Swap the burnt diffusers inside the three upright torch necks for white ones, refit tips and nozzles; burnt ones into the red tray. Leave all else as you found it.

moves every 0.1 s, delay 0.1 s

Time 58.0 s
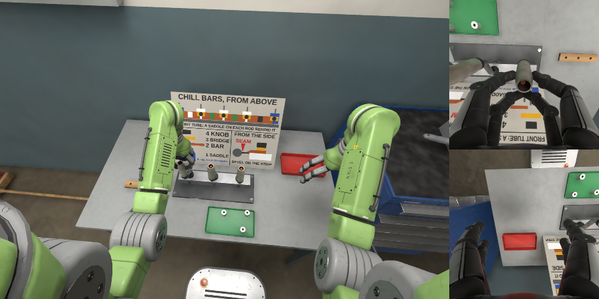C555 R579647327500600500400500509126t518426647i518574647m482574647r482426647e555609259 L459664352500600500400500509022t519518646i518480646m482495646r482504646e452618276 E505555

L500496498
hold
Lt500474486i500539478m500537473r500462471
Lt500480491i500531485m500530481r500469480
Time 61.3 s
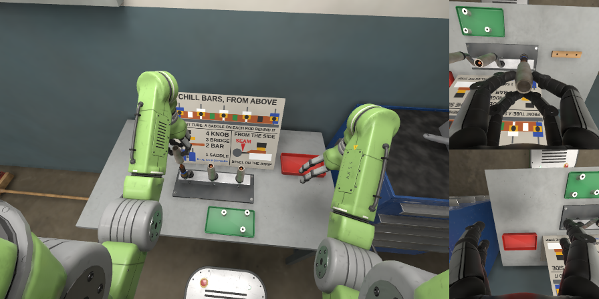C555 R579647327500600500400500509126t518426647i518574647m482574647r482426647e555609259 L459641353500600500400500509022t518518646i518480646m482495646r482504647e452604279 E505555

L494500491
L491501487
L488503482e496508487
L485504478e496510483
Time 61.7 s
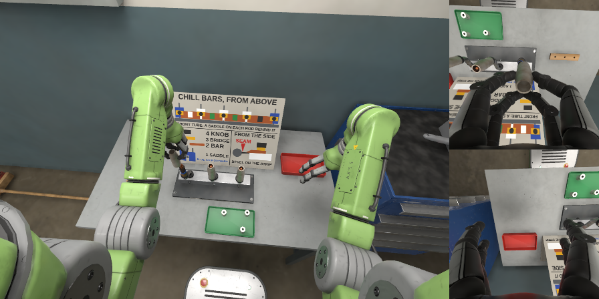C555 R579647327500600500400500509126t518426647i518574647m482574647r482426647e555609259 L456642349501600501400500509022t518518646i518480646m482495646r482504647e451605276 E505555

L482509476
L480512476
L482518478
L484523480
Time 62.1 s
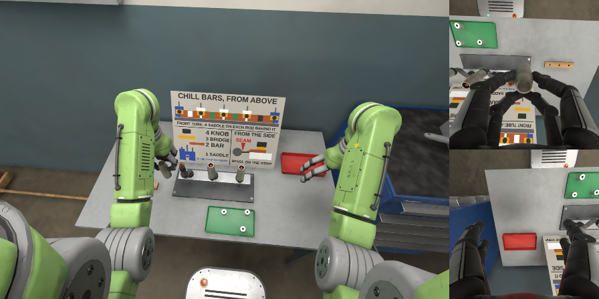C555 R579645327500600500400500509126t518426647i518574647m482574647r482426647e555608259 L448645339501600501400501509022t518518646i518480646m482495646r482504647e450609267 E505555

L485527482499500501500
L487529485
L489531487
L490532488
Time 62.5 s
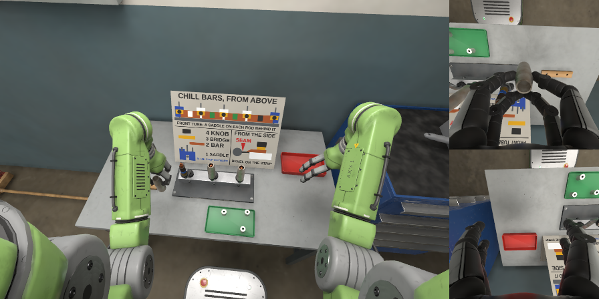C555 R579645327500600500400500509126t518426647i518574647m482574647r482426647e555608259 L442658332500600500400500509022t518518646i518481646m482495646r482504647e449617259 E505555

L493532490
L495533492e501511490
L496534494
L498534496500500500500
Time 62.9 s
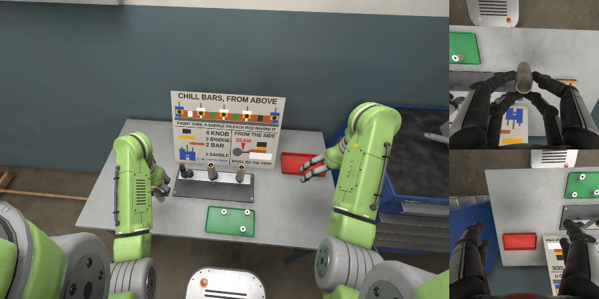C555 R580646327500600500400500509126t518426647i518574647m482574647r482426647e555608259 L439673329500600500400500509022t518518646i518481646m482495646r482504647e449624254 E505555

L500533497
L500534497
L500531499
L500527500
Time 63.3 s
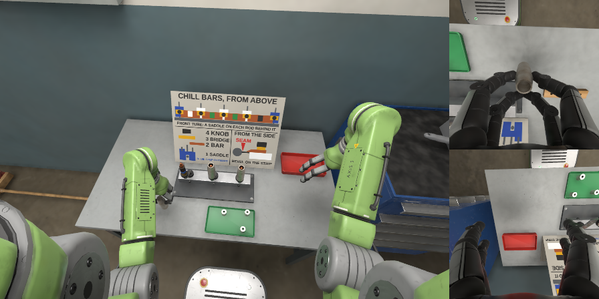C555 R579646327500600500400500509126t518426647i518574647m482574647r482426647e555608259 L439688328500600499400500509022t518518646i518481646m482495646r482504647e450629252 E505555

L500522499
L499516498
L499510498
L500505499
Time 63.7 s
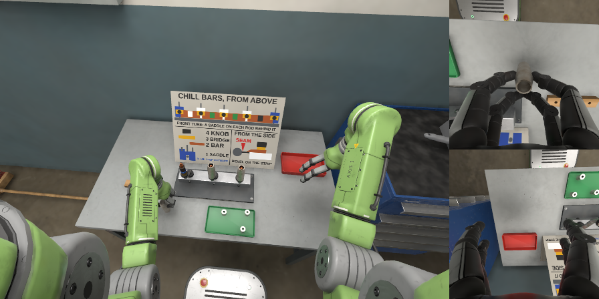C555 R579646327500600500400500509126t518426647i518574647m482574647r482426647e555608259 L439697328500600499400500509022t518518646i518481646m482495646r482504647e450632251 E505555

L500502499500500500500
hold
Li499541476
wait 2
Li499541476
Li499541476
L500499500i499541476
Li499541476
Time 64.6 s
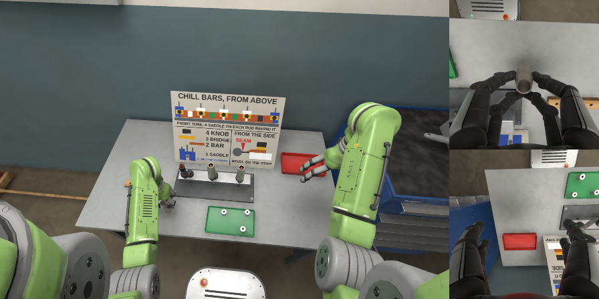C555 R579646327500600500400500509126t518426647i518574647m482574647r482426647e555608259 L439698328500600499400500509022t518518646i518481646m482495646r482504647e450633251 E505555

Li499541475
Li499541475
Li499541476
Li498541476
L500500499i498541475
L501502499i498541475
L501502499i498541475
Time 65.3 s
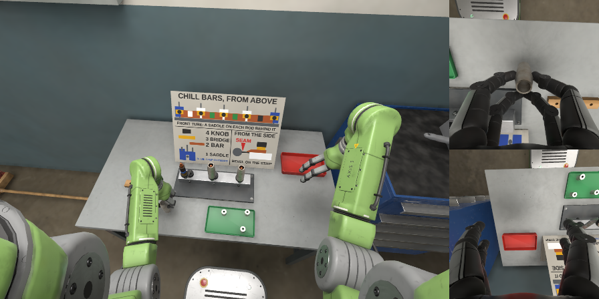C555 R579646327500600500400500509126t518426647i518574647m482574647r482426647e555608259 L439698328500600499400500509022t518518646i518481646m482495646r482504647e450633252 E505555

L500501499i498541476
L500501499i498541476
L500502499t501472485i498541475
L500502499i498541475
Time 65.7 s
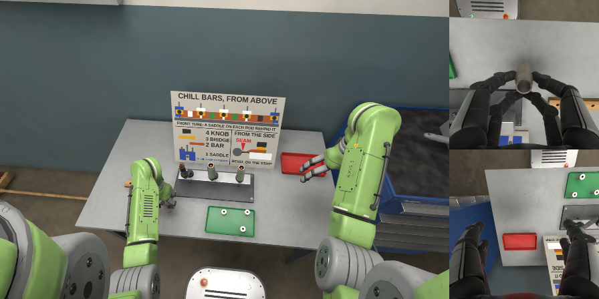C555 R579646327500600500400500509126t518426647i518574647m482574647r482426647e555608259 L439699328500600499400500509022t518518646i518481646m482495646r482504647e450633252 E505555

L500502499i498541475
L500502499i498541475
L500502499i498541475
L500501499i498541475
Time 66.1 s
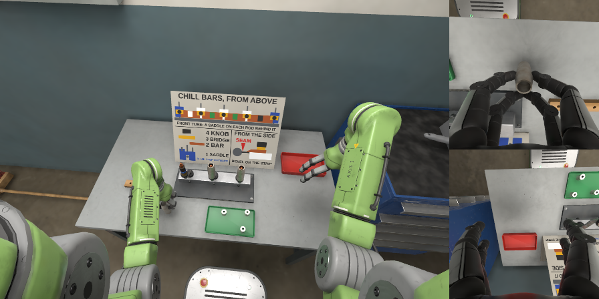C555 R579646327500600500400500509126t518426647i518574647m482574647r482426647e555608259 L439701328500600499400500509021t519518645i518481646m482495646r482504647e450634252 E505555

L500501499i498541475
L500501499i499541475
L500501499i499541475
L500502499i499541475
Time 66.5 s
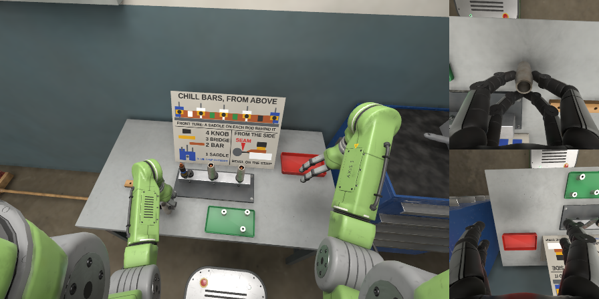C555 R579646327500600500400500509126t518426647i518574647m482574647r482426647e555608259 L439702328500600499400500509021t519518645i518481646m482495646r482504647e450634252 E505555

L500502499i499541475
L500502499i499541475
L500499499
hold
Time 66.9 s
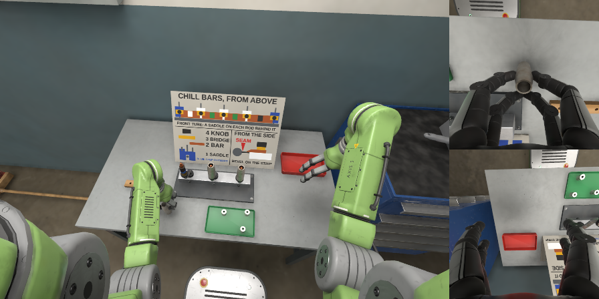C555 R579646327500600500400500509126t518426647i518574647m482574647r482426647e555608260 L439702328500600499400500509021t519518645i518481646m482495646r482504647e450634252 E505555

hold
hold
hold
hold
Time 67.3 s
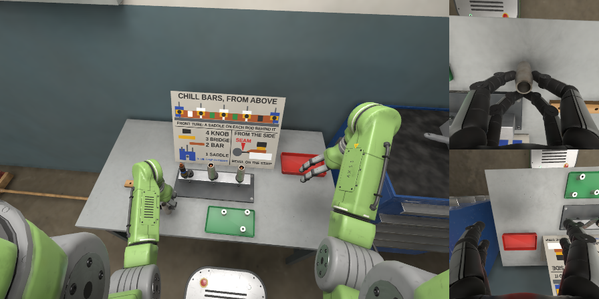C555 R579646327500600500400500509126t518426647i518574647m482574647r482426647e555608259 L439702328500600499400500509021t519518645i518481646m482495646r482504647e450634252 E505555

L499500499t499484493i500525489m500525486r500475485
Lt500498499i500503499m500503499r500497499
Lt500501500i500499500m500499500r500501500
Lt500501500i500499500m500499500r500501500
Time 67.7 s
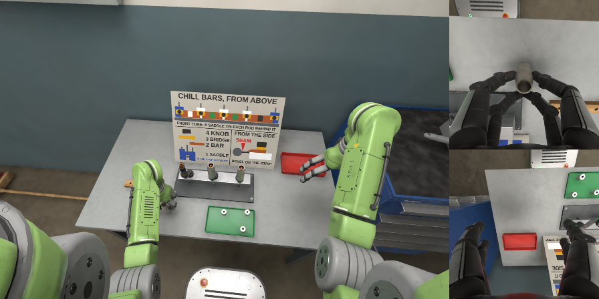C555 R579646327500600500400500509126t518426647i518574647m482574647r482426647e555608260 L439702328500600499400500509023t519519646i518480646m482494646r482505647e450634252 E505555

Lt500501500i500499500m500499499r500501499
Lt500502500i500499500m500498499r500501499
Lt500509500i500493500m500489500r500510499
Lt500515501i500485500m500478501r500521500
Lt499511500i500488500r500522500
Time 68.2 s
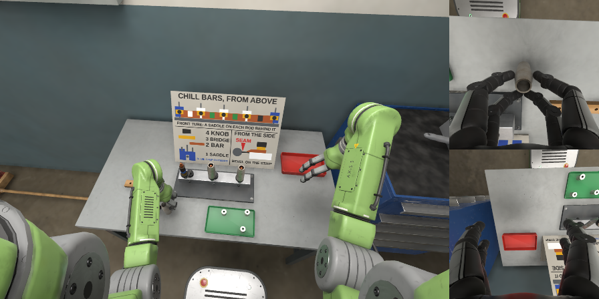C555 R579646327500600500400500509126t518426647i518574647m482574647r482426647e555608260 L439702328500600499400500509032t519523646i518476646m482489646r482509646e450634252 E505555

Lt499504500i500495500
Lt500498500i500501500
Lt500497500i500504500m500498499
Li500504500
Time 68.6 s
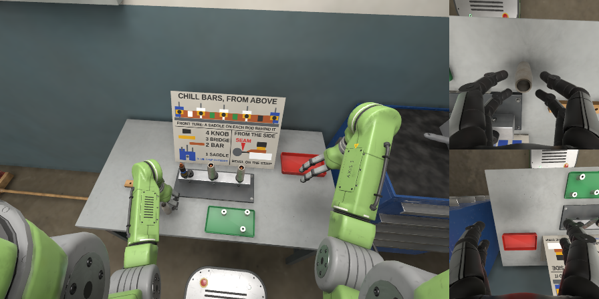C555 R579646327500600500400500509126t518426647i518574647m482574647r482426647e555608259 L439702328500600499400500509052t518533646i518466646m482470647r482530647e450634252 E505555

hold
hold
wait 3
L500496500
L500492500
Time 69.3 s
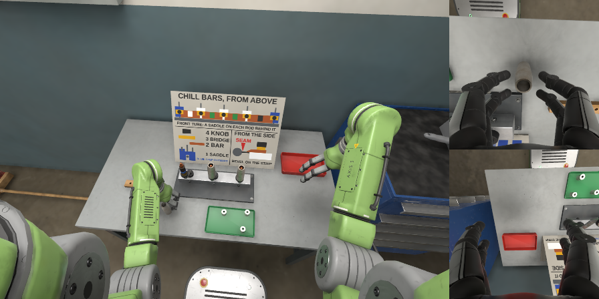C555 R579646327500600500400500509126t518426647i518574647m482574647r482426647e555608259 L439702328500600499400500509046t519531646i518469646m482469646r482531647e450634252 E505555

L500485499
L500479499
L500472500
L500468501
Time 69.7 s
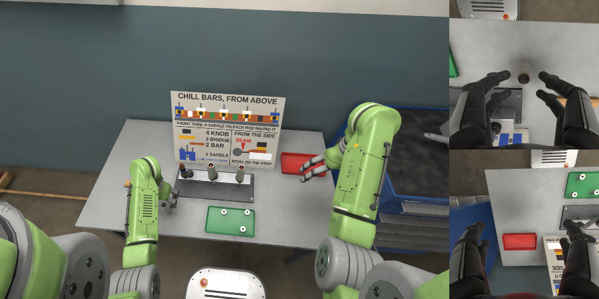C555 R579646327500600500400500509126t518426647i518574647m482574647r482426647e555608259 L439696328500600500400500509046t518531646i518469646m482469646r482531647e450633251 E505555

L500465502
L500464504
L500464506
L501465507
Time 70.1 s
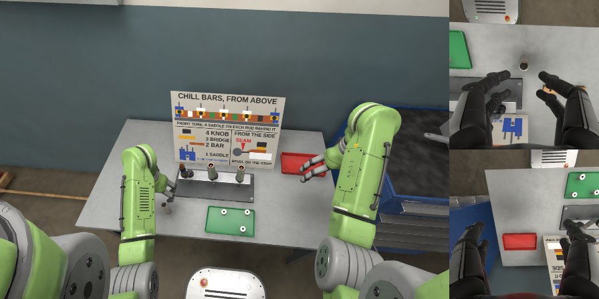C555 R579646327500600500400500509126t518426647i518574647m482574647r482426647e555608260 L439681329500600500400500509046t518531646i518469646m482469646r482531647e449629253 E505555

L502465509
L503466511500500500500
L505467513
L507469515
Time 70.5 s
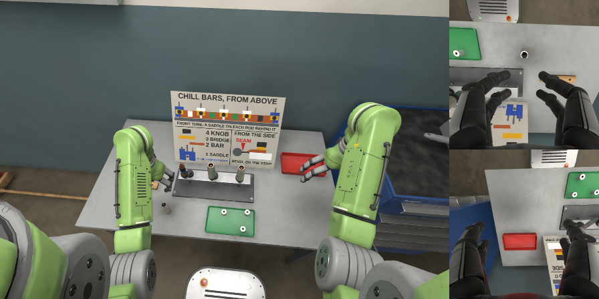C555 R579646327500600500400500509126t518426647i518574647m482574647r482426647e555608259 L440666333500600500400500509046t518531646i518469646m482469646r482531647e449623259 E505555

L510471518
L512475519
L511480518
L509485515
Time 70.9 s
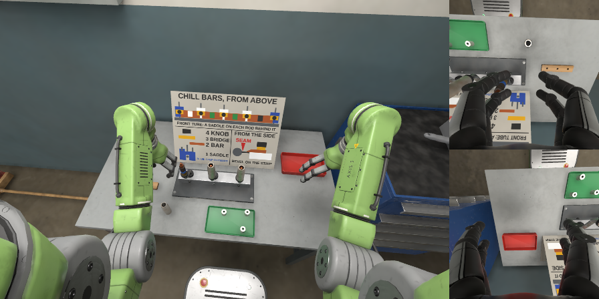C555 R579646327500600500400500509126t518426647i518574647m482574647r482426647e555608259 L444654341500600500400500509046t518531646i518469646m482469646r482531647e449615268 E505555

L506490510
L503495505
L501497502
hold
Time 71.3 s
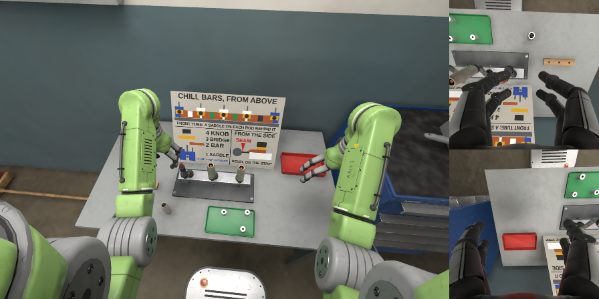C555 R579646327500600500400500509126t518426647i518574647m482574647r482426647e555608259 L447649346500600500400500509046t518531646i518469646m482469646r482531647e449612273 E505555

hold
hold
L503500500t500499500i500503500m500502500r500497500
L507500502t500493499i500511498m500511498r500488498
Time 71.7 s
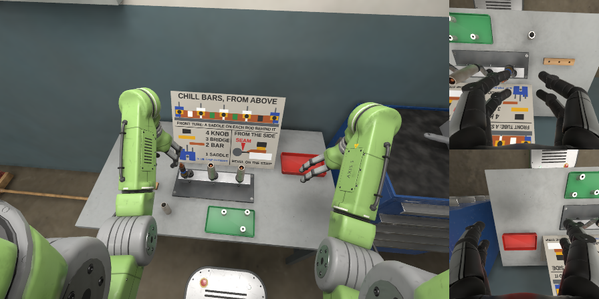C555 R579646327500600500400500509126t518426647i518574647m482574647r482426647e555608259 L447649347500600500400500509046t518531646i518469646m482469646r482531647e449612273 E505555

L511500505t500499500i500502500m500502500r500497500
L514501507t500490498i500514496m500514496r500486496
L516501508t500500501i500497501m500497501r500504501e504497507
L516501507t500500501i500497501m500498501r500504501e504496506
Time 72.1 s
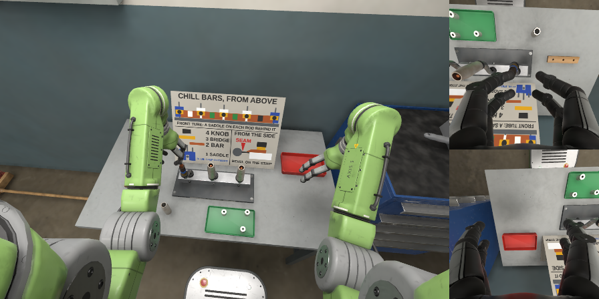C555 R579646327500600500400500509126t518426647i518574647m482574647r482426647e555609259 L452650349500600500400500509029t518524645i518480644m482479644r482520645e450612276 E505555

L515503507i500494502e504499506
L513507505i500498501r500502501
L508507503
L503506500
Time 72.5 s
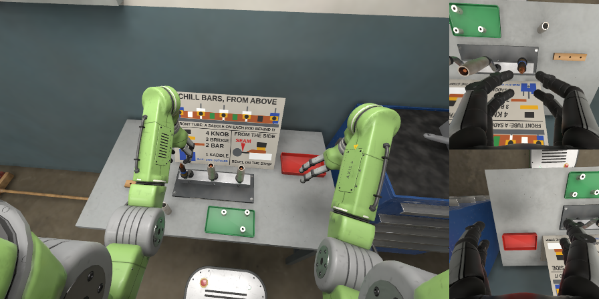C555 R579646327500600500400500509126t518426647i518574647m482574647r482426647e555609259 L458653352500600499400500509036t519526646i518474646m482475646r482526647e452612278 E505555

L500503499
L500501499t500499500
hold
hold
hold
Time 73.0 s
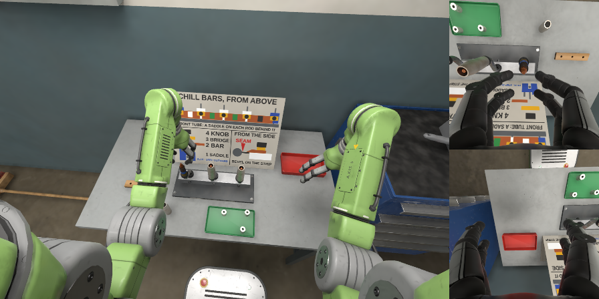C555 R579646327500600500400500509126t518426647i518574647m482574647r482426647e555609259 L459654353500600500400500509035t519525646i518474647m482475646r482526647e452613279 E505555

L499501499t500499500i500503499m500502500r500497499
L499504499t500493498i500511497m500510498r500488497
L500507499t500499500i500501500m500501500r500498500
L500508499t500491498i500512497m500512497r500487497
L499509499t500501501i500499501m500499501r500501501
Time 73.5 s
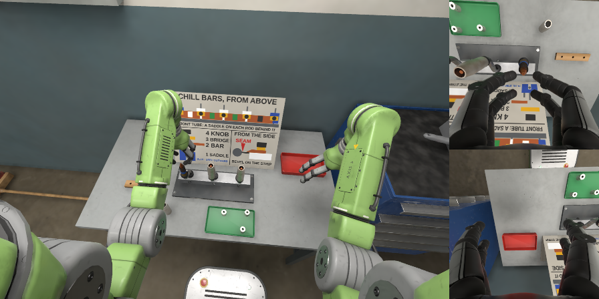C555 R579646327500600500400500509126t518426647i518574647m482574647r482426647e555609259 L459656353500600500400500509025t518521645i518480645m482480645r482519645e452615278 E505555

L499509499501499500500t500498499i500504499m500504499r500495499
L499508499t500489497i500515495m500515495r500485495
L500506499t500498500i500502500m500502500r500498500
Lt500496499i500506498m500506498r500494498
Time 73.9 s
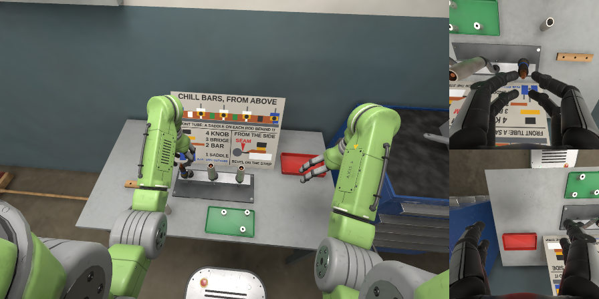C555 R579646327500600500400500509126t518426647i518574647m482574647r482426647e555609259 L459660353500600500400500508015t518516644i518486644m482487644r482512644e452617278 E505555

Lt500507503i500493504m500490504r500511504
L498501500t500505502i500492504
Li500491504
Li500497501
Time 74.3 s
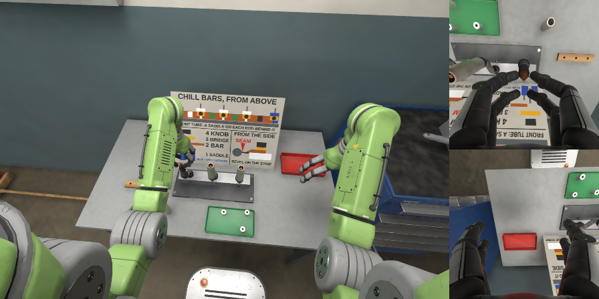C555 R579646327500600500400500509126t518426647i518574647m482574647r482426647e555609259 L459661353500600500400500508020t519518646i518482647m482484646r482515646e452618278 E505555

Li500501499
hold
hold
Lt500495500i500506500m500505500r500495500
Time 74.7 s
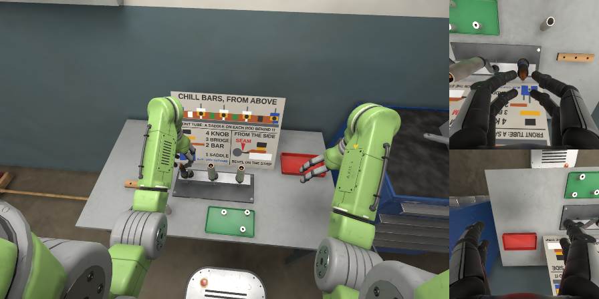C555 R579646327500600500400500509126t518426647i518574647m482574647r482426647e555609259 L459661353500600501400500508023t519519647i518480647m482481646r482519647e452618278 E505555

Li500505500
Lt500495500i500505500m500505500r500495500
Lt500495500i500501500m500505500r500495500
Lt500495500m500505500r500495500
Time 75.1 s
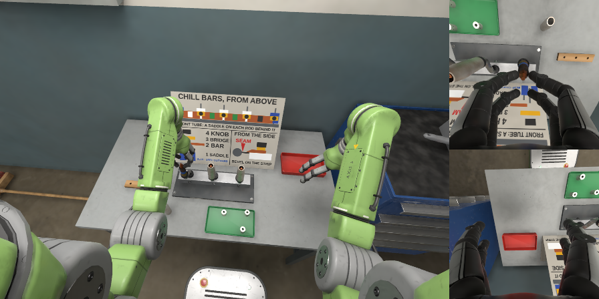C555 R579646327500600500400500509126t518426647i518574647m482574647r482426647e555609259 L459661353500600500400500508014t519514647i518484647m482486647r482514647e452618278 E505555

Lt500495500m500505500r500494500
Lt500501500m500505500r500494500
Lm500505500r500494500
Lt500497499i500504499m500502499r500497499
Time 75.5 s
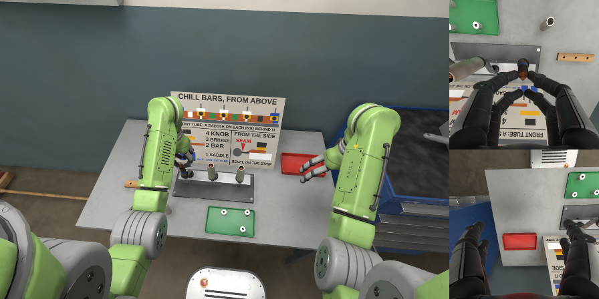C555 R579646327500600500400500509126t518426647i518574647m482574647r482426647e555609259 L459661353500600500400500508013t519512647i518484647m482492647r482507647e452618278 E505555

Lt500491497i500511496m500508496r500492496
Lt500487495i500516493m500513493r500487492
Lt500487494i500518492m500515492r500485491
Lr500486492
Lr500486493
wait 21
L500499499500497499500
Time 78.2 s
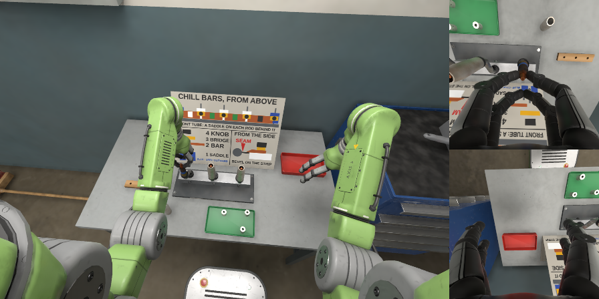C555 R579646327500600500400500509126t518426647i518574647m482574647r482426647e555609259 L459661353500600501400500508009t519510646i518485647m482494645r482505645e452618278 E505555

L500499499500491499500
L500499499500486500500
L501499499500484500500
L501499499500484500500
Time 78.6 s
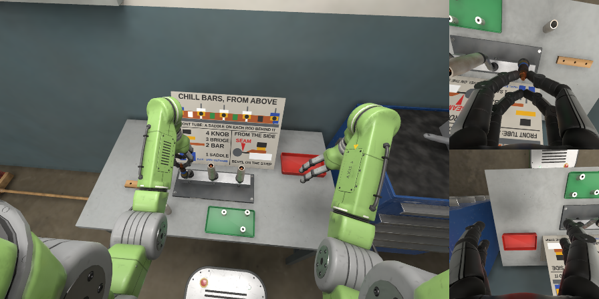C555 R580646327500600500400500509126t518426647i518574647m482574647r482426647e555609259 L459661353500600501400500496009t518510647i518486646m482494645r482505645e452618278 E505555

L500499499500484500500
L501499499500488500500i500515494
L502499499500494500500
hold
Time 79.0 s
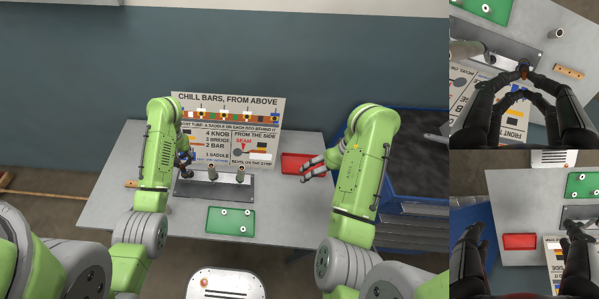C555 R580646327500600500400500509126t518426647i518574647m482574647r482426647e555609259 L458661353500600501403500476009t518511647i518487646m482494645r482505645e453620278 E505555

hold
L501499499500500500500t500493497i500507497m500507497r500493497
Lt500499500i500501500m500501500r500499500
Lt500501500i500499500m500499500r500501500
Lt500501500i500498500m500499500r500501500
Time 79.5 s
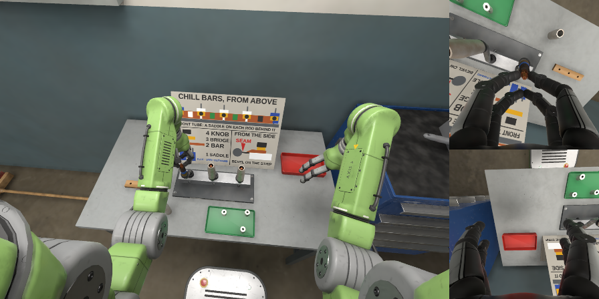C555 R580646327500600500400500509126t518426647i518574647m482574647r482426647e555609259 L458661353500600501403500475011t518513648i518487646m482493646r482506646e452620278 E505555

Lt500501499m500498499r500502499
hold
Li500501500m500499500
Li500503500
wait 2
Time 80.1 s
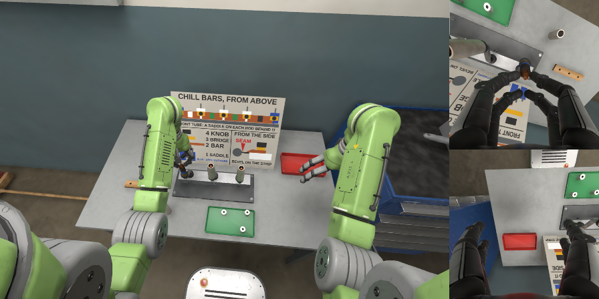C555 R579646327500600500400500509126t518426647i518574647m482574647r482426647e555609259 L458661353500600501403500474013t518516647i518487646m482491646r482508645e452620278 E505555

hold
Lt501499500
hold
Lt500498500
Li500501499
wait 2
Lt500499499
L500499499500501500500
L501499499500502500500i500502499
L501499498500502500500
Li500502500
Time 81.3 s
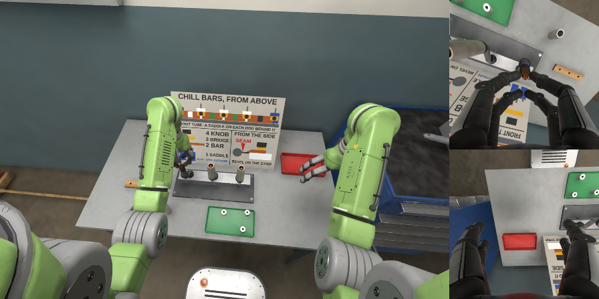C555 R579646327500600500400500509126t518426647i518574647m482574647r482426647e555609259 L458661353500600500403500476012t518515647i518487646m482491646r482508645e452619278 E505555

L501500499t500498499
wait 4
Lt500497500
hold
hold
hold
Lt501497499i500499500m500503501r500498501
Lt501498499
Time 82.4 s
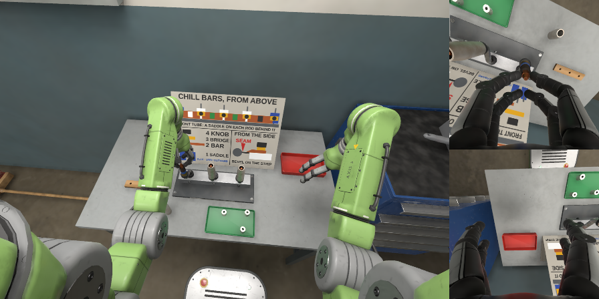C555 R579646327500600500400500509126t518426647i518574647m482574647r482426647e555609259 L458661353500600500403500477012t518515647i518488646m482491646r482508645e452619278 E505555

Lm500504500r500497501
Lt500494498i500505499m500505498r500496499
L500499498t500485494i500518492m500518491r500483491
Lt500476489i500529484m500529482r500472482
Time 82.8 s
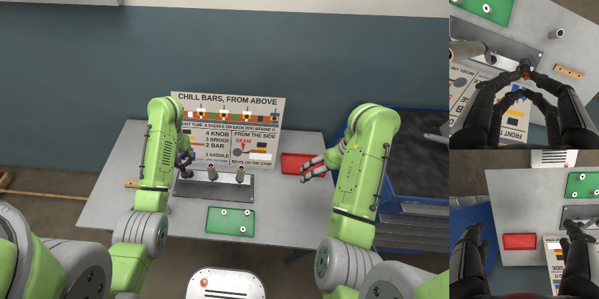C555 R580646327500600500400500509126t518426647i518574647m482574647r482426647e555609259 L458661353500600500403500477011t518515647i518488646m482494646r482506646e452619278 E505555

Lt500474486i500532480m500531478r500469478
Lt500474486i500533480m500531478r500469479
Lm500531479
hold
L500498500
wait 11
Lt500477488i500529483m500528482r500473483
Lt500484493i500521490m500519490r500481490
Lt500488495i500515493m500514493r500486493
hold
L500499499t500493498i500508497m500508497r500493497
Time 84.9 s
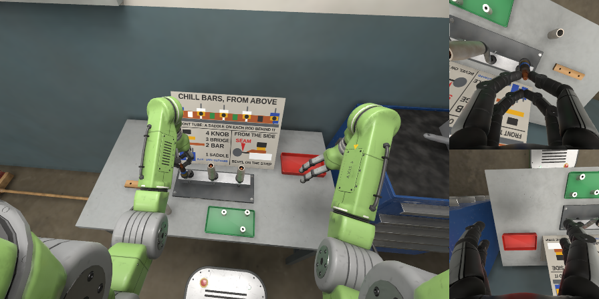C555 R579646327500600500400500509126t518426647i518574647m482574647r482426647e555609259 L458661353500600501403500477010t518514647i518488646m482494646r482506646e452619278 E505555

Lt500499500i500501500m500501500r500499500
Lt500500499i500499500m500499500r500501500
Lt500501499m500499499
Li500499499r500500499
hold
hold
hold
Li500501500
Li500502500
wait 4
Lt500505499i500495500m500492500r500508500
Lt500506500i500493501m500489501r500510501
